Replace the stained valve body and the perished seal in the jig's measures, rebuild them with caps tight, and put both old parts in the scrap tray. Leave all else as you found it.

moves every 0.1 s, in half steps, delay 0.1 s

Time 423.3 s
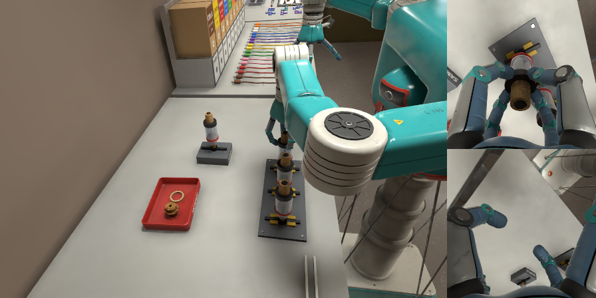C538 R564591475500600500480500402048t500469611i597500608m500531611r405500610e593552540 L531610394500600500600500506031t500519621i521500621m500474623r477500623e534559322

Lt500477487i467498478m498539474r537498475
Lt500492496i487499494m499516494r515499494
Lt500501500i501500500m500500501r499500500
Lt500503500i501500500m500499500r498500500
Lt500503500i502500500m500498499r497500500
Lt500504500i502500500m500497499r497500500
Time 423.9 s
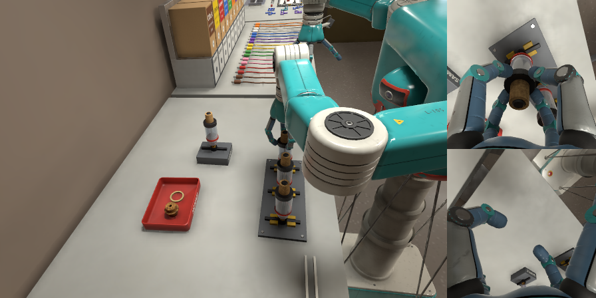C538 R564592475500600500480500402048t500469611i597500608m500531611r405500610e593552540 L531609394500600500600500504037t500522622i524500622m500472624r474500623e534559322

Lt500513501i512500500m500490499r489500500
Lm500492500r490500500
Lt500509501i509500501
hold
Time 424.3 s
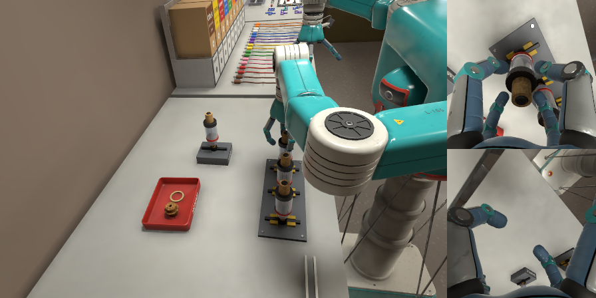C538 R564592475500600500480500402048t500469611i597500608m500531611r405500610e593552540 L531609394500600500600500503056t500534623i534500622m500464623r465500623e534559322

Lr499500500
Lt500501500i501500500
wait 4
L502498498
hold
hold
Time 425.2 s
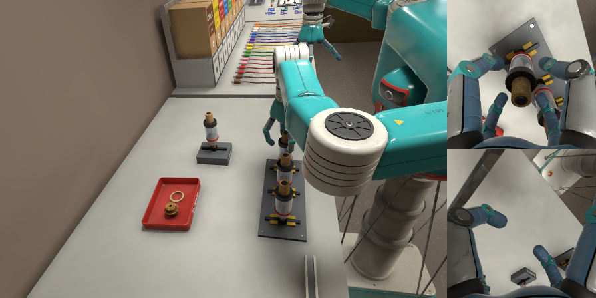C538 R564592475500600500480500402048t500469611i597500608m500531611r405500610e593552540 L531610394500600500600500503060t500536623i536500623m500463623r463500623e535560322

hold
L502488500
L502476500
L502460500
L504450501
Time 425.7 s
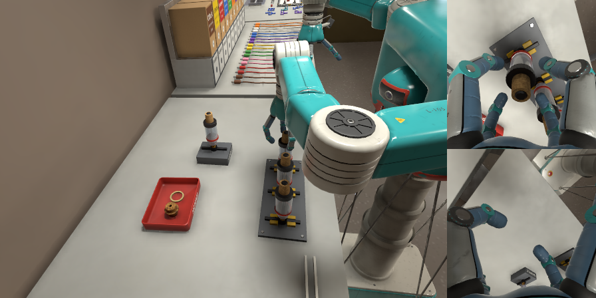C538 R564592475500600500480500402048t500469611i597500608m500531611r405500610e593552540 L532605394500600500600500503060t500536623i536500623m500463623r463500623e535557322

L506438499
L511430496
L522434487
L533444481
